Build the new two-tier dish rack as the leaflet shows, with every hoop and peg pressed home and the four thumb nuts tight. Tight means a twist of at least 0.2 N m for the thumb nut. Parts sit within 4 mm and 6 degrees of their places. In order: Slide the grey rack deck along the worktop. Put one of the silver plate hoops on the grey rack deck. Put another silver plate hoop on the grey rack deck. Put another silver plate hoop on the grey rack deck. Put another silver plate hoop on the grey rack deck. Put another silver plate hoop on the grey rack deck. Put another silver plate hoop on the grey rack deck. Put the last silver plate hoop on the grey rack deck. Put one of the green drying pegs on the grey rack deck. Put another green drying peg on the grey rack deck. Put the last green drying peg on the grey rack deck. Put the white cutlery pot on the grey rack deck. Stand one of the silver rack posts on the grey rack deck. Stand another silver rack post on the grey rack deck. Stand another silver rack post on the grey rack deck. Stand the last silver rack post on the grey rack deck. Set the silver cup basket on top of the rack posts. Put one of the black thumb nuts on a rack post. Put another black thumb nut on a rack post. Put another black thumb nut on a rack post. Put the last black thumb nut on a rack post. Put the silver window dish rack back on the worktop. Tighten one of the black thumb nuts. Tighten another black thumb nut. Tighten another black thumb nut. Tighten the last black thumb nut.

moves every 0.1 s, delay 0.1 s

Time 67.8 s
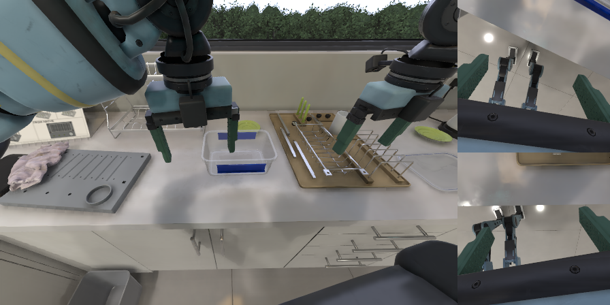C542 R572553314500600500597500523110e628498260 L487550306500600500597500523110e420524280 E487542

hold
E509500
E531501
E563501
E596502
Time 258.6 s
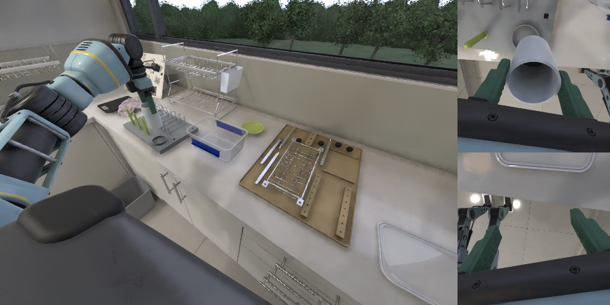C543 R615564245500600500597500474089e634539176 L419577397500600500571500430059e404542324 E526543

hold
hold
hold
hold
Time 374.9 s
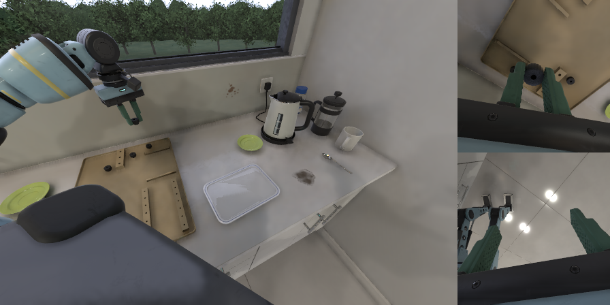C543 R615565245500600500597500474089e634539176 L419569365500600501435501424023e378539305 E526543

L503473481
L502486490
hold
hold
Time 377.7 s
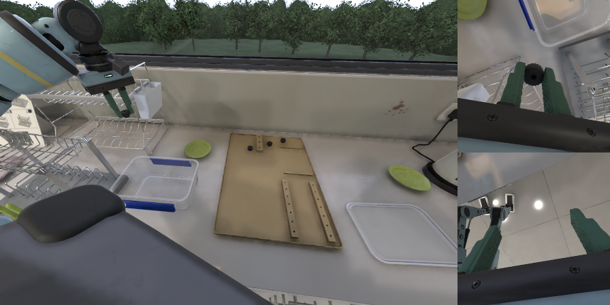C543 R615565245500600500597500474089e636539174 L421560358500600500435500424023e380537305 E526543

B493514521
B496507510
B499504505
B500507509
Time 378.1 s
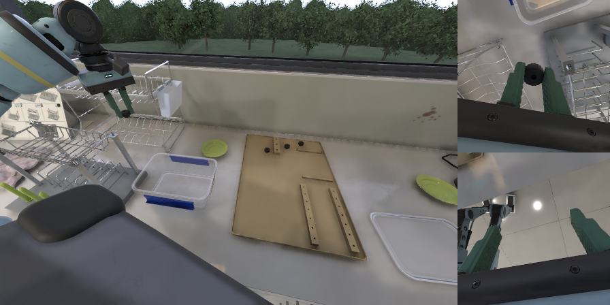C543 R615565245500600500597500474089e634539176 L421560358500600500435500424023e377537303 E527543

B498513518
B497520526
B496526533
B495531538
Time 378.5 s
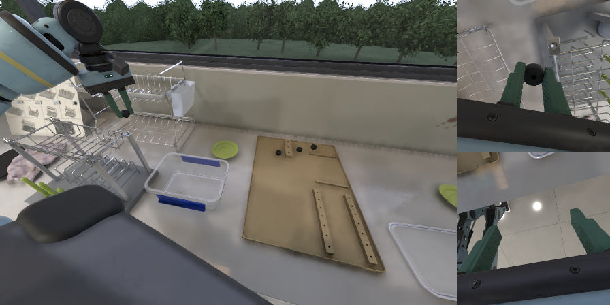C543 R615565245500600500597500474089e635539174 L420560358500600500435500424023e379537304 E526543

B494533541
B494533543
B494532542
B495529539
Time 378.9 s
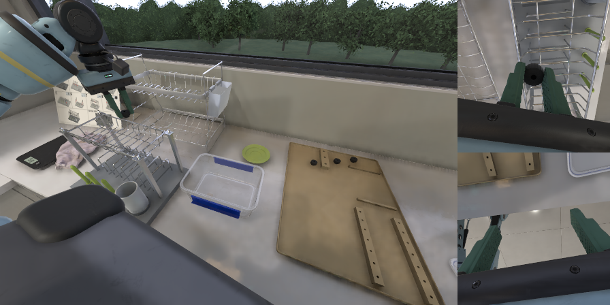C543 R615565245500600500597500474089e635539173 L421560358500600500435500424023e380537304 E526543

B496526533
B496521527
B497515519
B499508511
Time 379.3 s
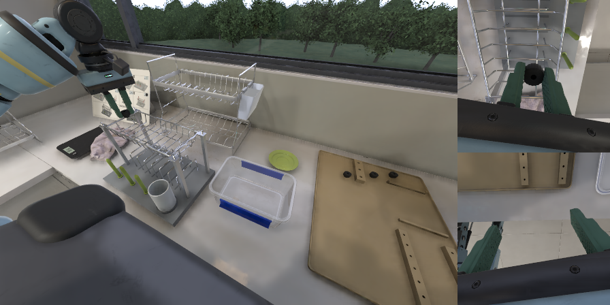C543 R615565245500600500597500474089e635539175 L421560358500600500435500424023e379537304 E526543

hold
hold
hold
hold
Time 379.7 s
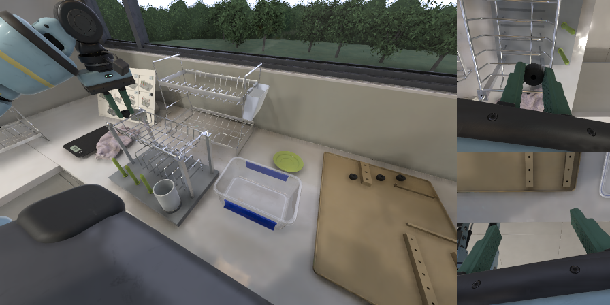C543 R615565245500600500597500474089e633539176 L421560358500600500435500424023e376537303 E526543

hold
hold
hold
hold
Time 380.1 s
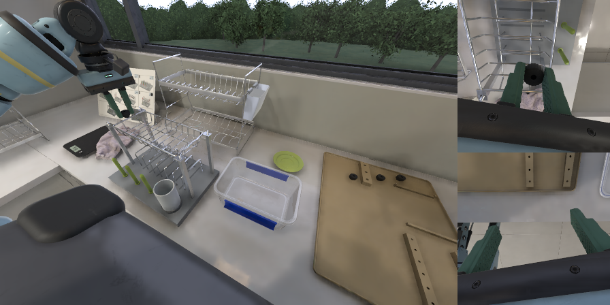C543 R615565245500600500597500474089e634539176 L421560358500600500435500424023e377537303 E526543

hold
hold
hold
hold
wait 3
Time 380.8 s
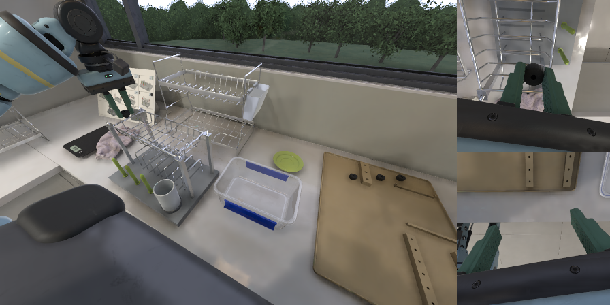C543 R615565245500600500597500474089e634539176 L421560358500600500435500424023e377537303 E526543

L497499511500501500500
L494497523500502500500
L493495535500502500500
L492494543501503500500
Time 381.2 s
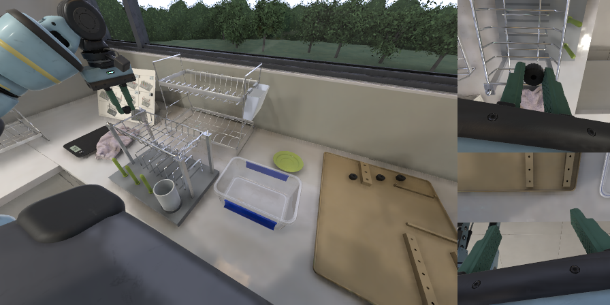C543 R615565245500600500597500474089e634539176 L419559365500600500433500426023e379536306 E526543

L491495545501504501500
L491495543501503501500
L493496535501502500500
L495497525501502500500
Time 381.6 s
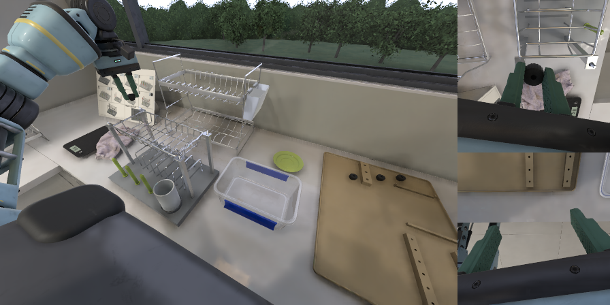C543 R615565245500600500597500474089e634539176 L415556385501600499430500429023e394531317 E526543

L497499514
hold
hold
hold
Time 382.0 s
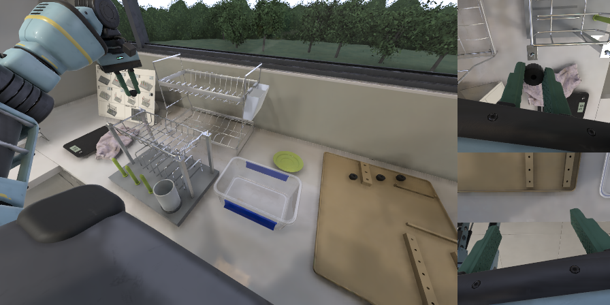C543 R615565245500600500597500474089e634539176 L414556389500600500429500430023e397530319 E526543

hold
hold
L501500500
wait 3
L500509501
L499519501
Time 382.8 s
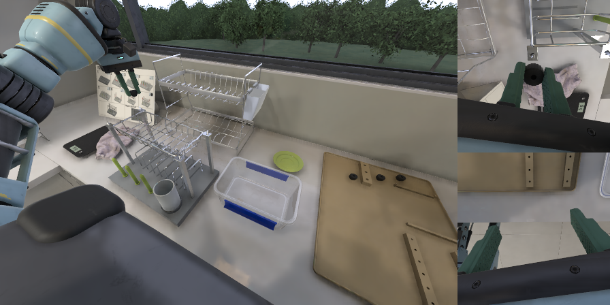C543 R615565245500600500597500474089e634539176 L414557389500600500429500430023e397530319 E526543

L498522501e492506498
L498520501
L499515500500500500500
L500511500
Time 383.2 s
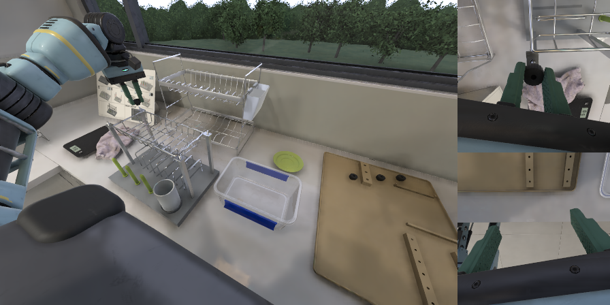C543 R615565245500600500597500474089e634539176 L414566389500600500429500430023e395533318 E526543

L500508500
L500508500
hold
L500501501
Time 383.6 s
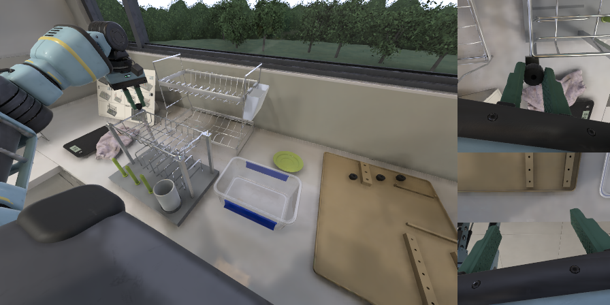C543 R615565245500600500597500474089e634539176 L414569389500600500429500430023e394535318 E526543

hold
hold
L500501500500500500515
hold
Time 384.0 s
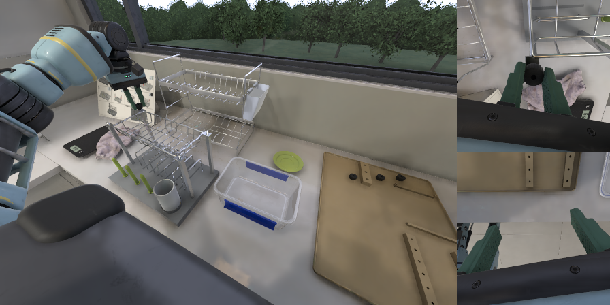C543 R615565245500600500597500474089e634539176 L414569389500600500429499430023e394535318 E526543

hold
hold
hold
hold
L501488499
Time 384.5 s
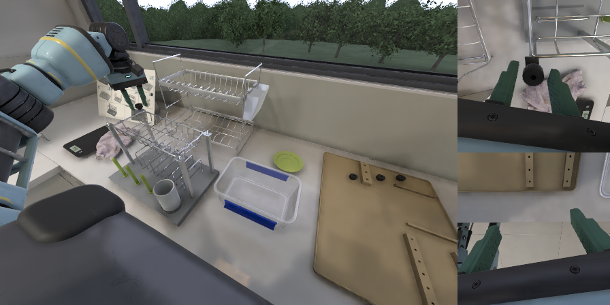C543 R615565245500600500597500474089e634539176 L414569389500600500429500430038e394535318 E526543

L501477495
L503479479
L505488461
L506493451
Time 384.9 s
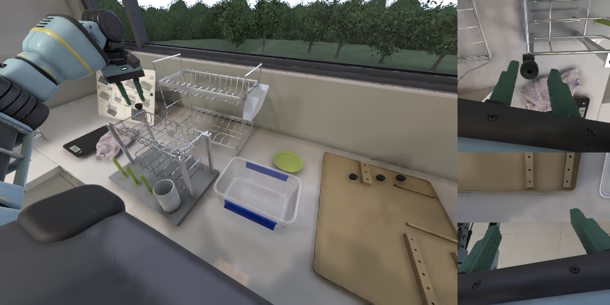C543 R615565245500600500597500474089e634539176 L415563385500600500429500430038e391533316 E526543

L508495447
L509496448
L509497452
L508499461
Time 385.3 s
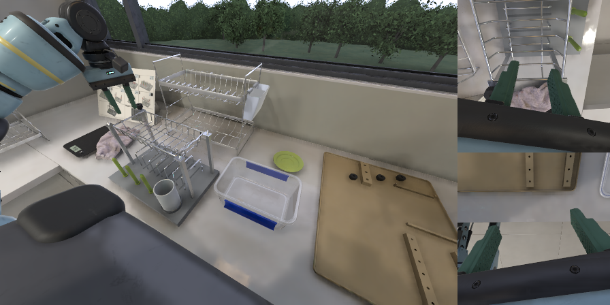C543 R615565245500600500597500474089e634539176 L418560363499600501429500430038e378537305 E526543

L506500471e490501486
L503500484e495499492
L501500495e499499497
hold
